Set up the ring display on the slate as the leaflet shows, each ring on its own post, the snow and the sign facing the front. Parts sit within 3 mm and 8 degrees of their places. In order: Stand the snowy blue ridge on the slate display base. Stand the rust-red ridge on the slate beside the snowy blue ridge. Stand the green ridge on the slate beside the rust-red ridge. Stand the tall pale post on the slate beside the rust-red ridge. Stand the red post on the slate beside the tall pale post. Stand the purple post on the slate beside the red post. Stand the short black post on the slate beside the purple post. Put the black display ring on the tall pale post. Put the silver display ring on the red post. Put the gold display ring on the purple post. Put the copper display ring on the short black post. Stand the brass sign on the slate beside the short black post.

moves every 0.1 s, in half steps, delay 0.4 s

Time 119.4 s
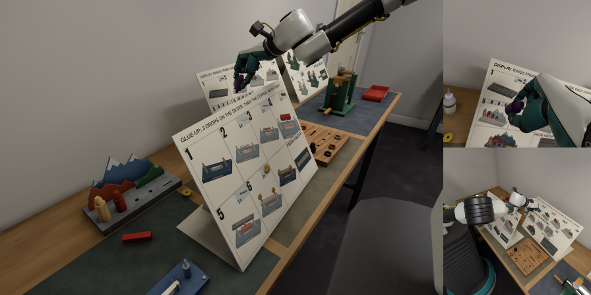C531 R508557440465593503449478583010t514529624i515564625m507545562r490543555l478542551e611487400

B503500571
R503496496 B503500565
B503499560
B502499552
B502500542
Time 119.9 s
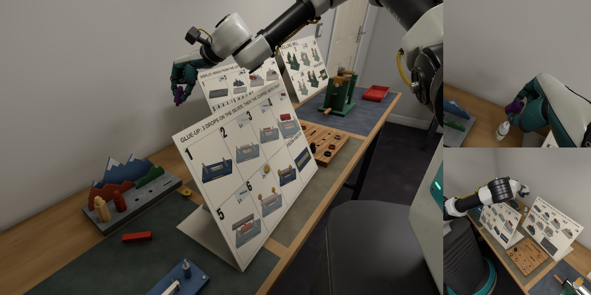C531 R464557415465594493427478565010t514529624i515564625m507545562r490543555l478542551e575487407

B502500533
B501499521
B500500511
hold
hold
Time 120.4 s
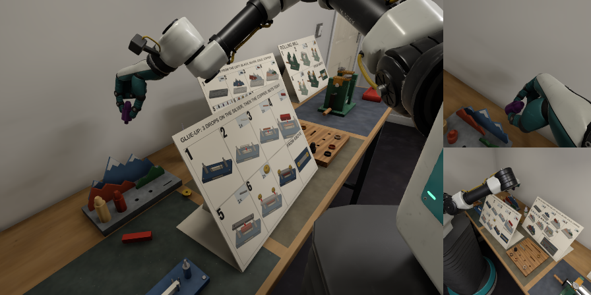C531 R437557388468594485414478547010t514529624i515564625m507545562r490543555l478542551e545488405

hold
hold
R500518490503494495500
R502540480506490489500
R500562467513484486500
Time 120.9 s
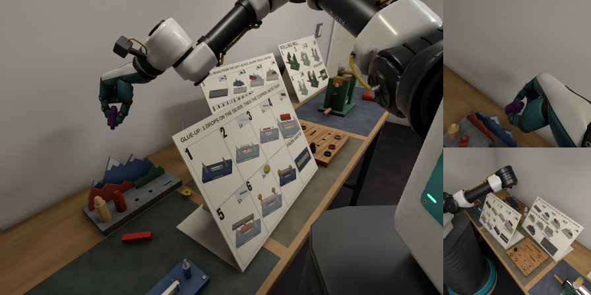C531 R434556383468593484413478544010t514529624i515564625m507545562r490543555l478542551e543488404

R498576461517478485500
R502590458520474484500
R508596459520474484500
R518594463515478485500
R525590468511480488500
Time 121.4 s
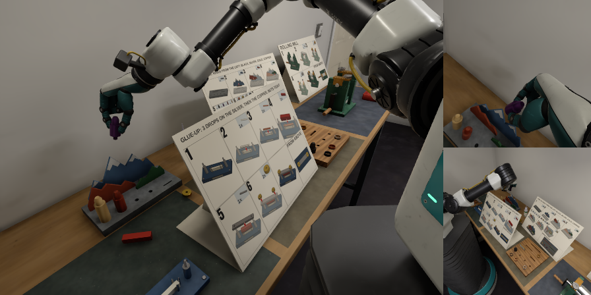C531 R434566379477596488408482535010t514529624i515564625m507545562r490543555l478542551e534486399

R527576479508484491500
R526562485506488493500
R516544491
R507530495500498498500
R500514498
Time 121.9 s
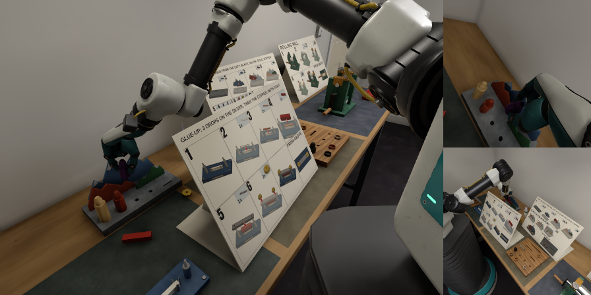C531 R437589371490600498402491515010t514529624i515564625m507545562r490543555l478542551e521489393

hold
hold
hold
Rt502511497
hold
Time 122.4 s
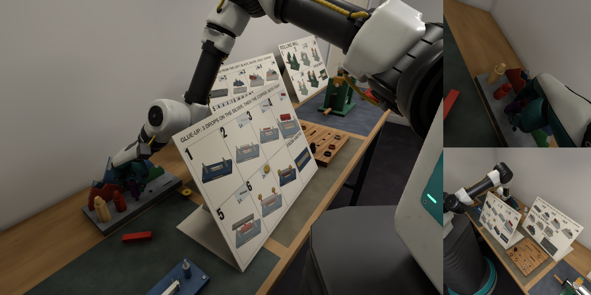C531 R440601370494600500401494510010t514529624i515564625m507545562r490543555l478542551e516494391

R503494496
hold
hold
R502496498
hold
hold
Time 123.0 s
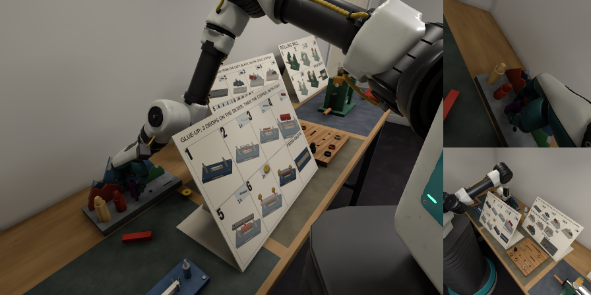C531 R441601369494600500401494510010t515529624i515564625m507545562r490543555l478542551e516494391

R502498498
R502502498502500502500
R502504498
R502504498502500502500
R502502498
R502500498
R502500498
hold
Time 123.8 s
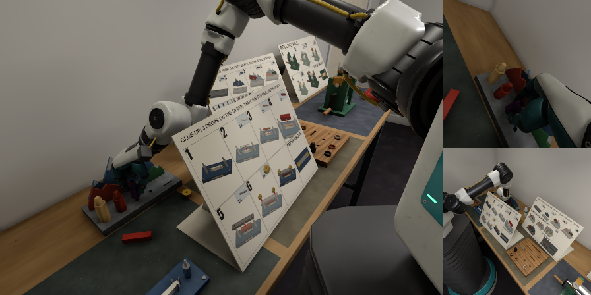C531 R440602370493600500401493510010t515529624i515564625m507545562r490543555l478542551e515495391

R502500498
R502502498
R503506496
R503508496
R500494498
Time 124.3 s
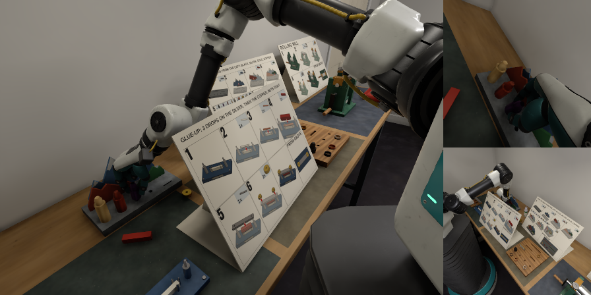C531 R441603370493600500401493510010t515530624i515564625m507545562r490543555l478542551e515495391

R502486498
hold
hold
hold
hold
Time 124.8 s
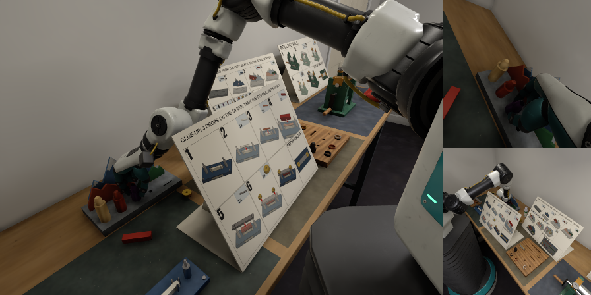C531 R440604370493600501401493510010t515530624i515565625m507545562r490543555l478542551e514495390

R500490498
R503482496
R503484496
hold
hold
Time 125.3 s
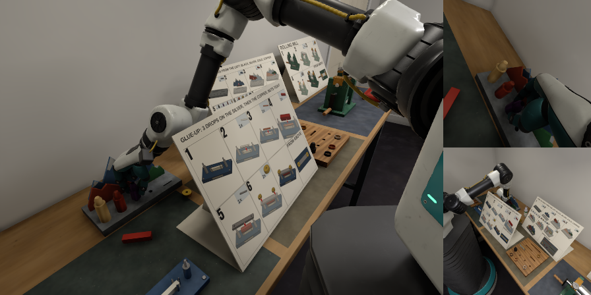C531 R441603370493600500401493510010t515530624i515565625m507545562r490543555l478542551e515495391

Rt500510498
hold
R502498498500500498500
R502502498
R500504500500500498500
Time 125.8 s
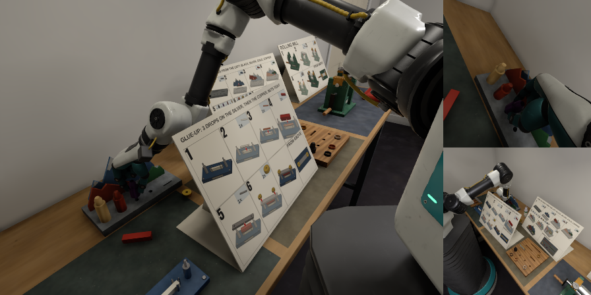C531 R440601370493600500401493510010t515530624i515565625m507545562r490543555l478542551e515494391

R502502500500500498500
R502500500
R500500498
R501500496
hold
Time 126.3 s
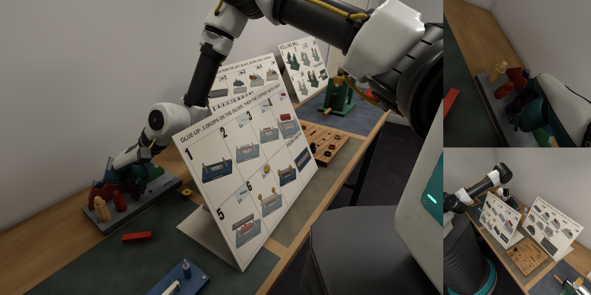C531 R440603370494600501401494510010t514530625i515564625m507545562r490543555l478542551e515495390

R503500496
R502502498
R502504498
R502506498
R502504498
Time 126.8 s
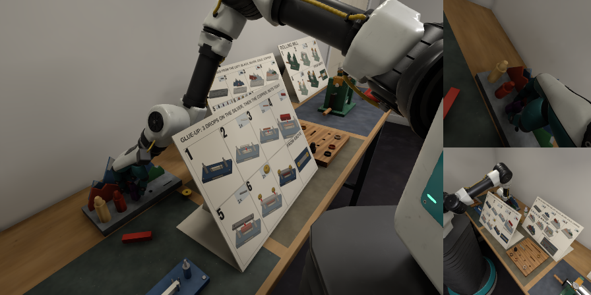C531 R440604370494600501401494510010t514530625i515564625m507545562r490543555l478542551e514495390

R502500498
hold
hold
Rt501508498i501492498
Rt500503499i500497499
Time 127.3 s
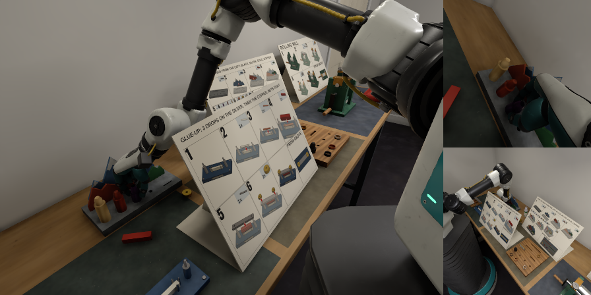C531 R440606370494600501401494510010t514530625i515564625m507545562r490543555l478542551e513496389

Rt500499500i500501500
Rt500497500i500503500
Rt500495500i500505500
hold
Rt500497500i500501500m500499503r500499502l500499501
Rm500499507r500498506l501498505
Rt501499500i500499500m500498507r500499504l500498503
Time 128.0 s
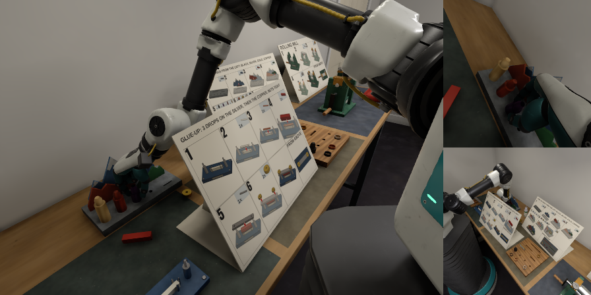C531 R440606370494600501401494510013t514527625i515567625m507545562r490543555l478542551e513496389

R502490498t501500500i500501500m499500506r500497504l501498505
R502484498i500501500m499500502r500499505l500499504
R502472498m500500502l501499504
R503464496m500500502r500501503
R503458496r500500502
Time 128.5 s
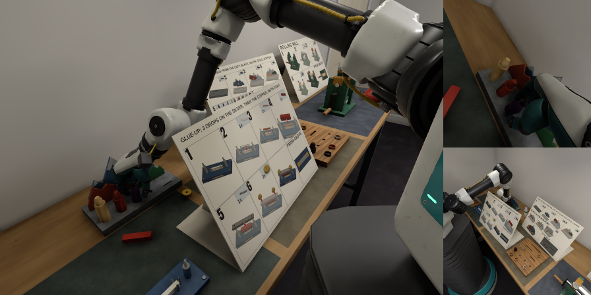C531 R440606370494600501401494510017t514524625i515569625m507543568r490541560l478540555e513496389

R503462496m500500502l500500501
R502474498
Rm500501502
hold
hold
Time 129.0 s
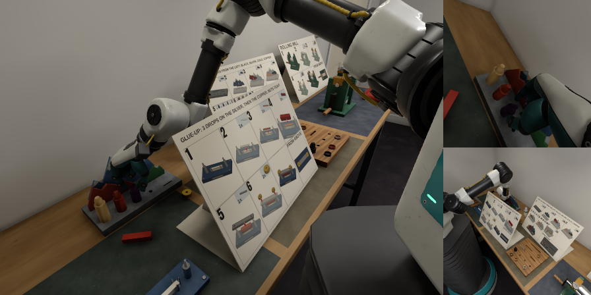C531 R440599370494600501401494510018t515524624i515570625m506543572r490540565l479539559e516493391

hold
R500472500
R498444502502502502500t500496500i500503500
R490418510505506505500
R485404522509510508500t500497500
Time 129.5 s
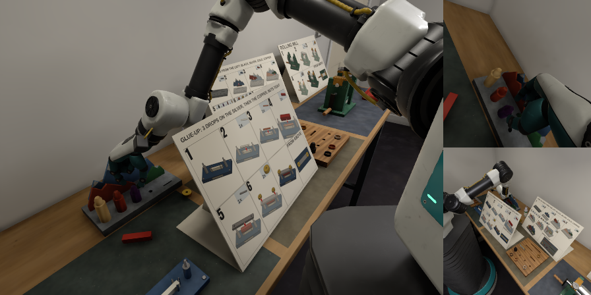C531 R440596370494600501401494510018t515524624i515570625m506544574r490540566l478539560e518491392

R481400535511518508500
R481402545510526510500
R488412551506530509500
R496426552502534509500
R505446548498532508500
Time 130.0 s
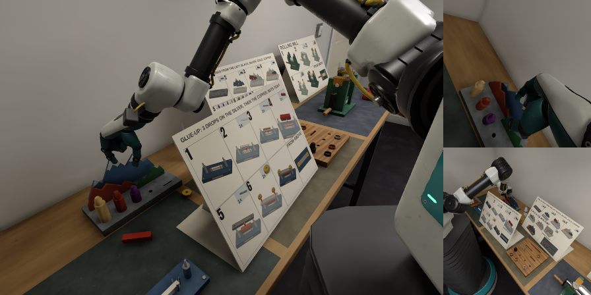C531 R438579374490599505402490515023t515520624i515573625m506544574r490540566l479539560e524485393

R511464539497528505500
R513478527497522504500
R511486516498514502500
hold
R504496501500502500500
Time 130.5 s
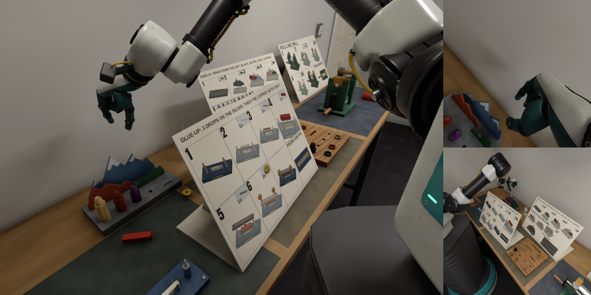C531 R435561387485598510410482540023t515520624i515573625m506544574r490540566l479539560e532477392

R502496498
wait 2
B500500497
B499500489
B498501478
B498501467
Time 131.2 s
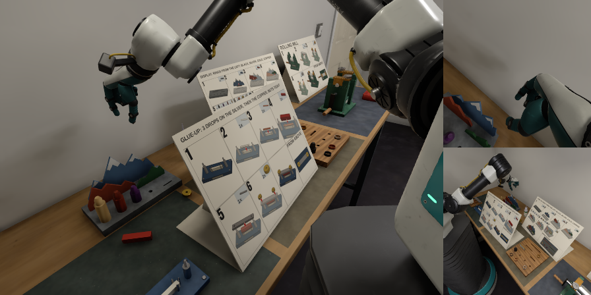C531 R437559390485598510414482548023t515520624i515573625m506544574r490540566l479539560e535477394

B497501456
B497501447
B496502439
B495502432
B495502427
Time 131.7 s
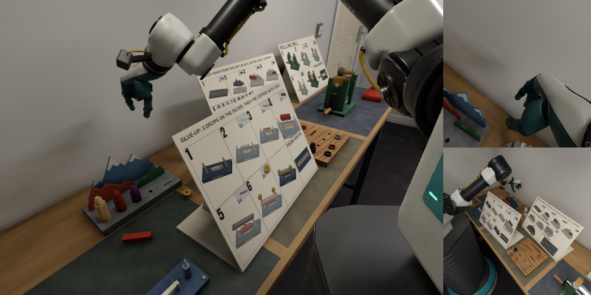C531 R449559403486598511419482556023t515520624i515573625m506544574r490540566l479539560e547477397

B495502423
B495502422
B495502423
B495502426
B496502431
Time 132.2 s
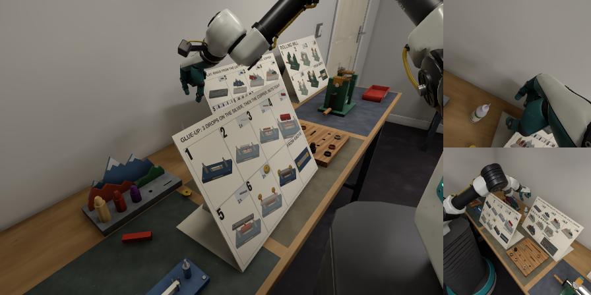C531 R485559430490598514437482575023t515520624i515573625m506544574r490540566l479539560e578477399

B496502435
B496501443
B497501451
B498501462
B498501473
